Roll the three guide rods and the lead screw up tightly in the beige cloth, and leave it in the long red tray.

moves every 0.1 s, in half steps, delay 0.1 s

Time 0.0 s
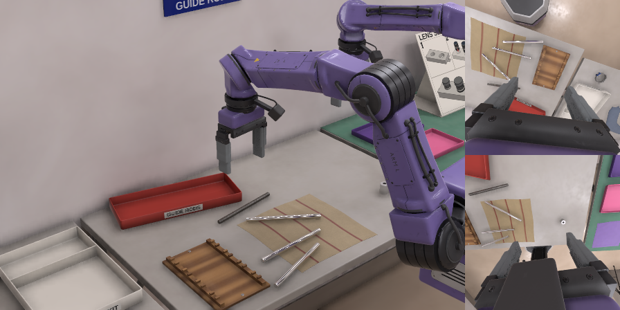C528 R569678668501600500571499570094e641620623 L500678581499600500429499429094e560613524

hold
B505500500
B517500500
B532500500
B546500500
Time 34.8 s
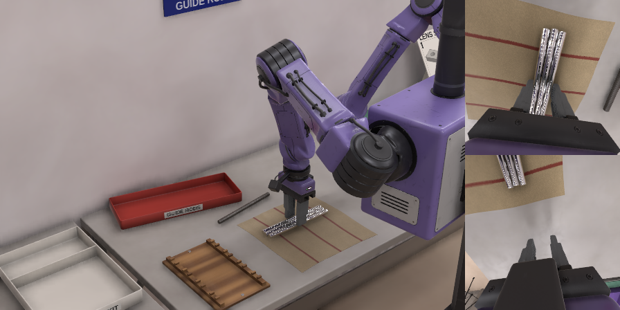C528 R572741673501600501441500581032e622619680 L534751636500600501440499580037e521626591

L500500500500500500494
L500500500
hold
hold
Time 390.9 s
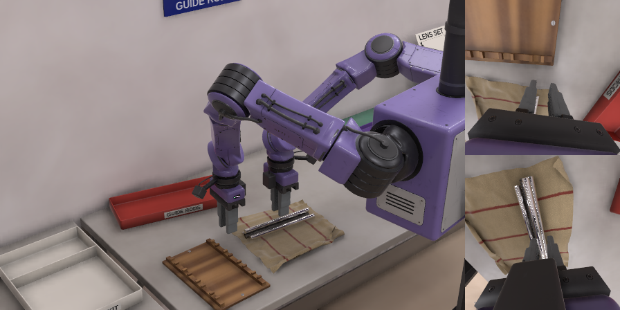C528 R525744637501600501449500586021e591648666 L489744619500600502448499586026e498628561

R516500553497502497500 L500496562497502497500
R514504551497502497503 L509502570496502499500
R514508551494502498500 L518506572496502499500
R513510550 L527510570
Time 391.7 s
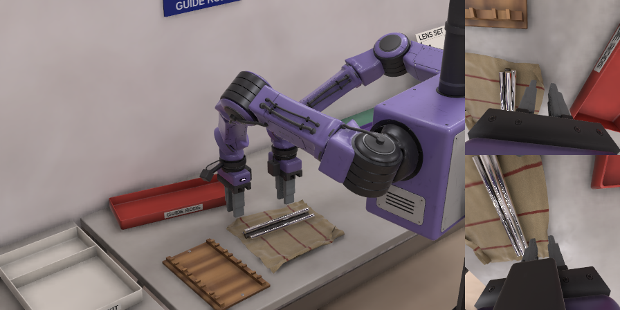C528 R529746653503600496451505587024e599650674 L495746640503600497450504587026e503638576

R501506514 L516506516
R500502506500502500497
R502500501 L503500503500500500500
hold
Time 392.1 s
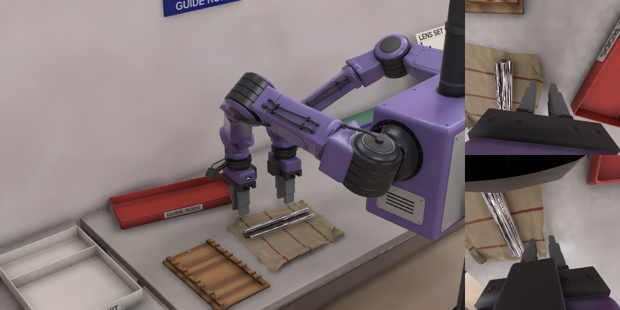C528 R529747656504600495452506588026e599652674 L498747643503600497451504587026e506640579

L500500500
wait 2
R500504500500498500500 L500504500
R500510500500498500503 L500510500500498500503
R500518500 L501516498e494516498
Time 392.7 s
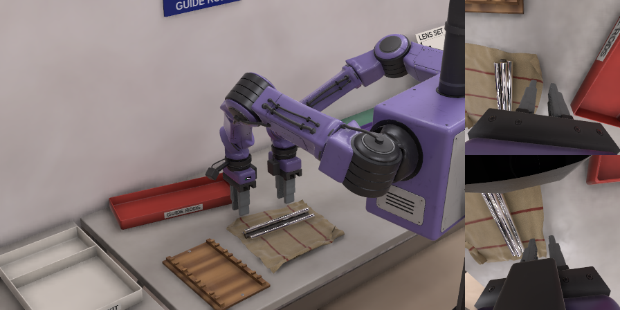C528 R529747656504600495452506587027e599652674 L498747643503600497451504587027e506640580

R500522500500498500494e498520499 L503520497500496500495e496516499
R500524500500496500500 L503524497
R500522500 L501522498500496500500
R500518500500496500500 L501520498
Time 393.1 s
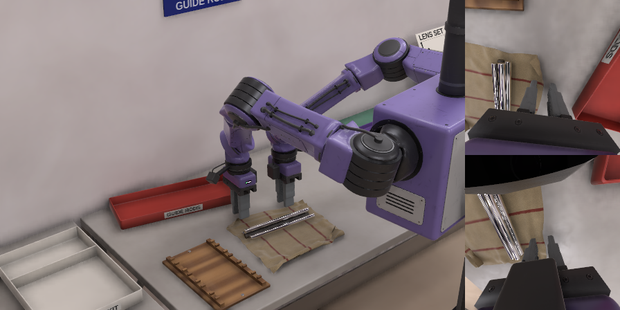C528 R529751656504600495451506587023e599654674 L498750642503600497449504586024e505643580

R501516498500498500496 L503516497500498500496
R503510497500498500500 L503510497
R503504497500500500497 L503504497500498500496
L504504495
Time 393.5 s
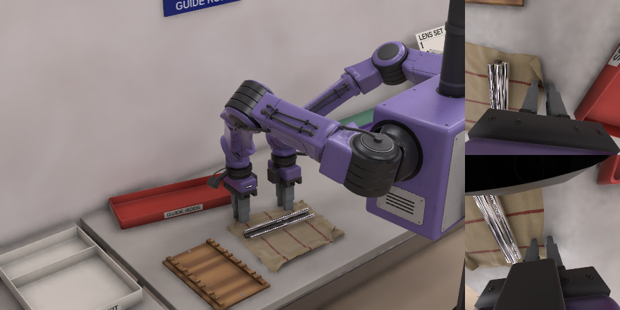C528 R529753656504600496449506586019e598656674 L498753642503600497448504585020e505644580

R504502495500500500496 L504502495500500500496
R505502494 L505502494
R506502492500498500497 L505502494500500500497
L504502493498500499500
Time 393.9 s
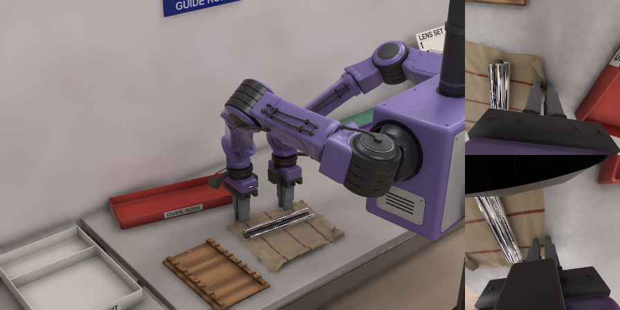C528 R529753655503600496449505586010e598655674 L499753642503600497448504585009e505643580

R505500494498500499497 L502502494498500499497
R504500495 L502502494
R504502495 L502502494500500500495
R504502495 L504504493
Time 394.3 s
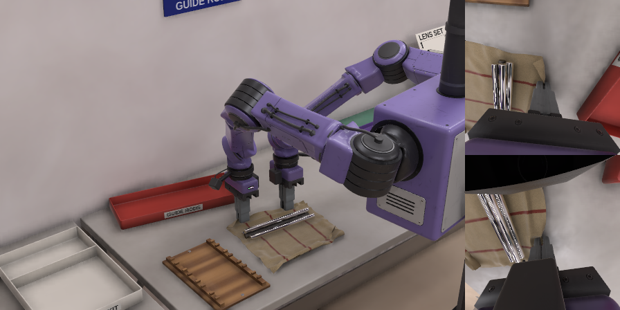C528 R530753654504600495449506586005e599655674 L499753641503600496448505585002e505643580

R504502495 L504504493
R504502495
hold
R500502500
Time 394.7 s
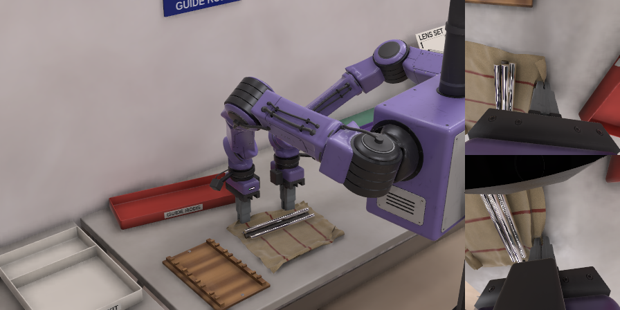C528 R531753653504600495449506586005e599655674 L500753640503600497448504585002e505642580

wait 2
R500498500 L501498498
R501492498 L503492497
R501488496502500501500 L504484495
R502482494503500503495 L505476494502500501500
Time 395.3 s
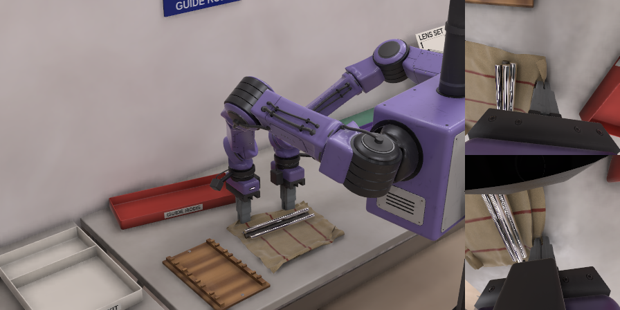C528 R531752653504600495449506586004e599654674 L500752639503600497448504585002e505641579

R504478493 L506468492504500501500
R508474491504500501500 L507462488
R509472486504500501500e505480504 L510462482504500501500
R510472485506500502500 L514464478505500504500
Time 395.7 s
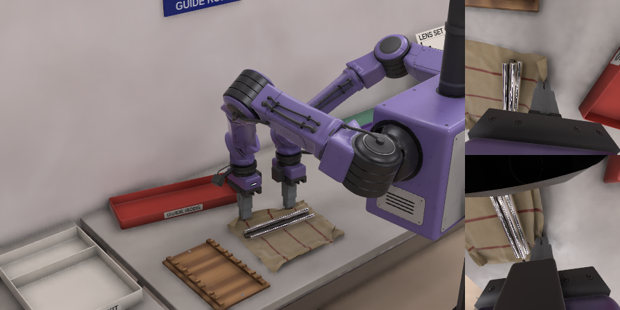C528 R531749652503600497449504586001e599651675 L501748638502600498447503585002e505637577

R510476482505500504500 L516470474505500504500
R511480483505500504500 L516474474505500504500
R511486483 L514480478
R509490486 L511486481
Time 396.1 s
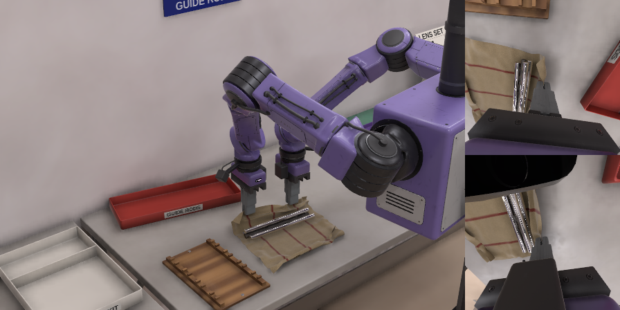C528 R533745649501600500449500586001e601646675 L504742634500600502448499585002e505627573

L507494485
R504498495
hold
hold
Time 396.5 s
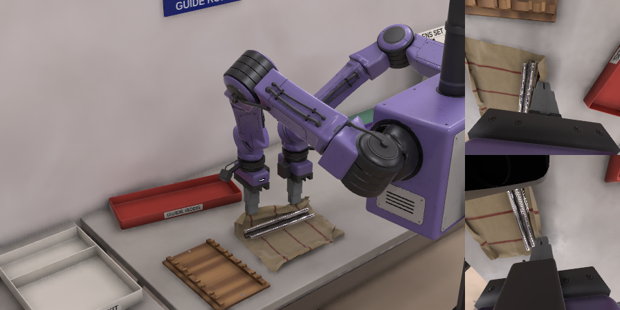C528 R534744647501600500449500586001e601645675 L505741631500600502448498585002e505626572

hold
R500500500
hold
hold
hold
L500498500
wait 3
L500500500
L501500498
R503498497 L504498495
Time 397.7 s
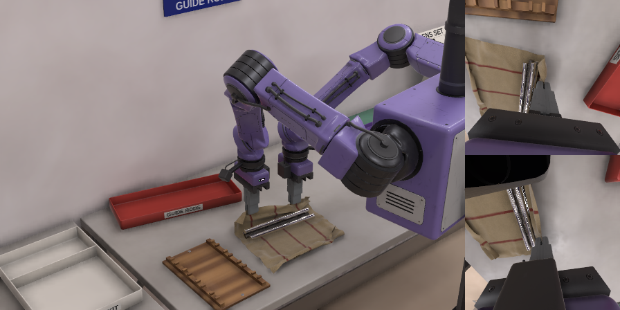C528 R534744647501600500449500586001e601645675 L505741632500600502448499585002e505625572

R505496491 L507496488
R510494485 L512494479
R513496482 L518496473
R515498479 L520500467e500484487
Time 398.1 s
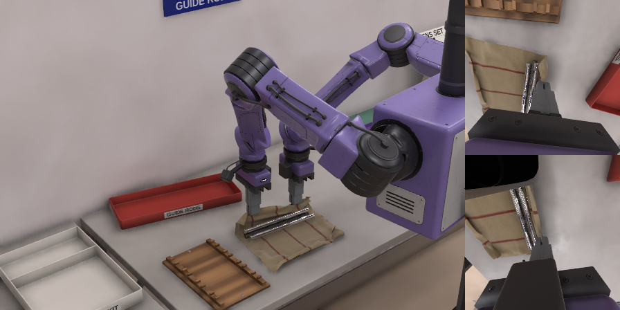C528 R535743646501600500449500586001e601644675 L506740629500600502447498585002e506624572

R517502477 L523504467e500486487
R515506476 L523510467
R514510478 L520514470
R510512482 L516520474
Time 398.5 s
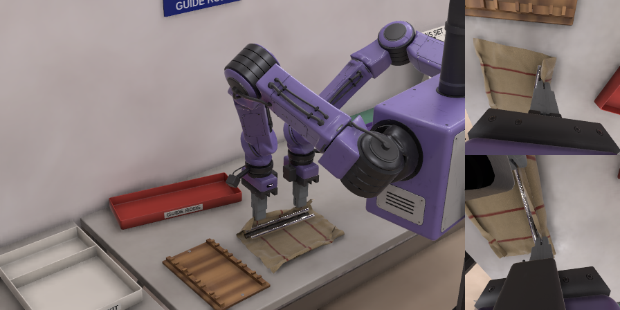C528 R538744642501600500449500586001e601643675 L510741624500600502448498585002e506621570

R507512488 L511524481
R506510492 L507526485
R505508494 L505526491
R504506495 L502522494
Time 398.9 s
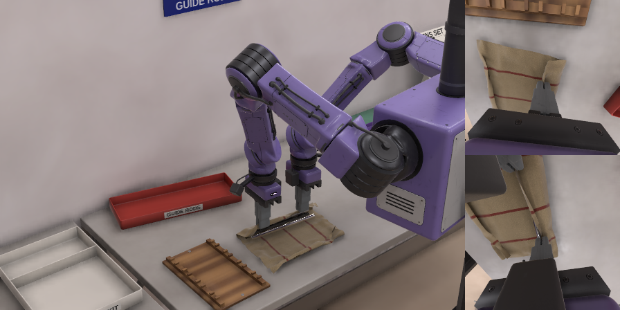C528 R539746640501600500449500586001e600643674 L512745620500600502448499585002e507622571

R501506496500500500514 L501518496500500500514
R502504494500500500506 L502510494500500500506
R504502493 L505504494
R507500488500500500509 L506502492
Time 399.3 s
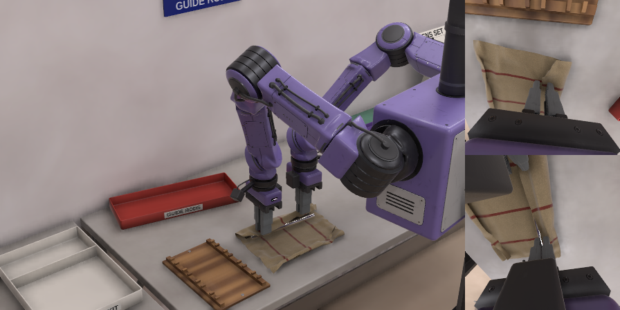C528 R540747639501600500449500586005e599644674 L513748619500600502448499585005e507623573

R509500486500500500512 L507500488500500500512
R510502485e498500499 L507502485
R510504485e498502499 L507504485500500500513
R509508484e498504499 L509506486
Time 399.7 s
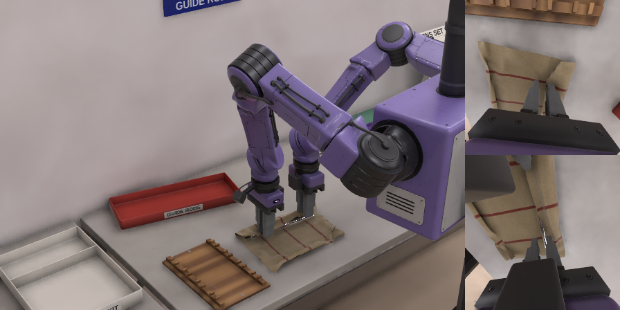C528 R541747637501600500449500586017e599643673 L514748618500600502447499585018e507622573

R509508484e494502495 L510506485
R510508485e494500495 L510504485
R513504482e495500496 L511504483
R514502480e497498497 L513500482
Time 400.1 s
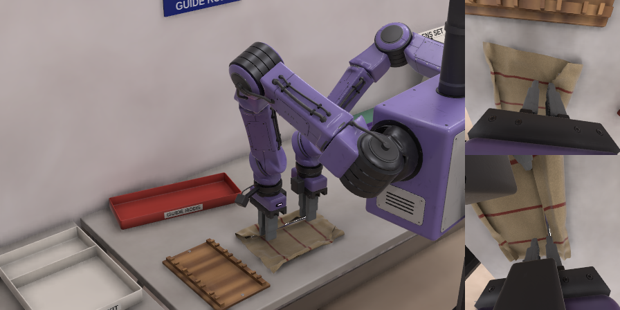C528 R543748634501600500449500586017e598643673 L515749615500600502448499585018e508621573

R515498476500500500503e498496499 L514496480500500500505
R516488474 L518486476
R520482470 L520482470
R520480470500500500503 L521480466
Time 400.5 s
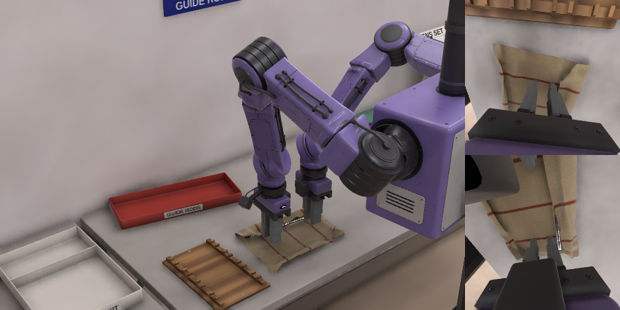C528 R545747630501600500449500586020e598643673 L518748612500600502448499585023e510619574

R520484467500500500505 L521482463
R518488466 L521486463
R518490466 L522490461500500500504
R518492466 L521494463e523480501
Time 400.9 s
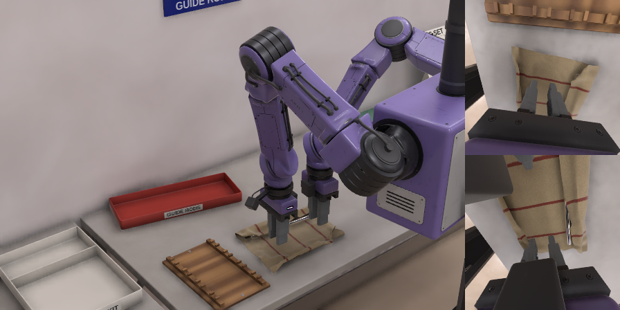C528 R549744624501600501449500586025e597638670 L522745605500600502448498585027e514613573

R520494467500500500504 L521496463
R520496470 L520496467
R518498473e494498492 L517496470
R515500479 L513498475
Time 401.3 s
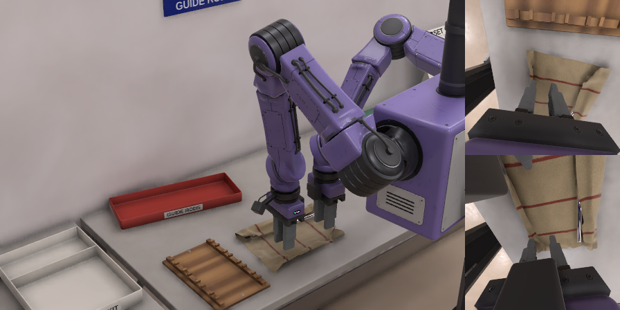C528 R552744619501600501449500586029e596637669 L525744599500600502448498585027e518610573

R510500485 L510500482500500500503
L506500490
R501500496
L500500497500500500496
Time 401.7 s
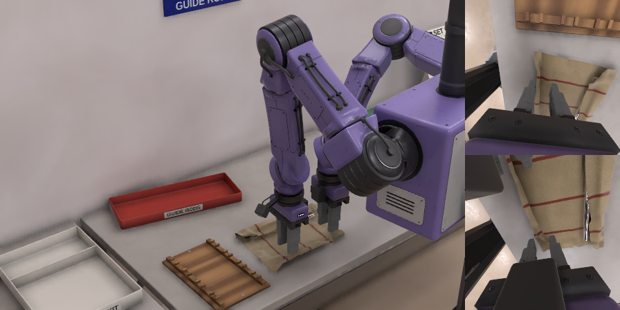C528 R553744617501600501449500586029e595637668 L526744596500600502448498585030e521608575

hold
hold
hold
hold
R504504498 L503504500
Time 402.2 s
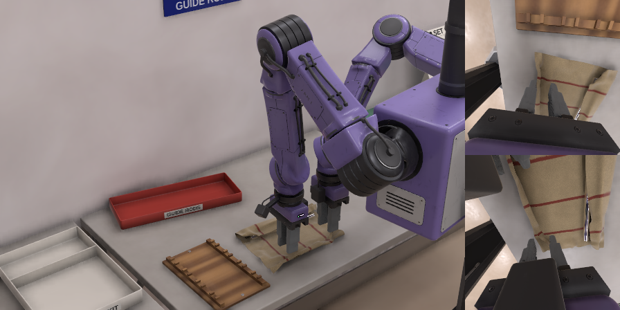C528 R553744616501600501449500586029e595637668 L526744596500600502448498585026e522608575

R507508495502498501505 L507508498
R508514491 L511514496502500501500
R507518488503498503500 L511518496503500503500
R506514492502500501497 L508514496
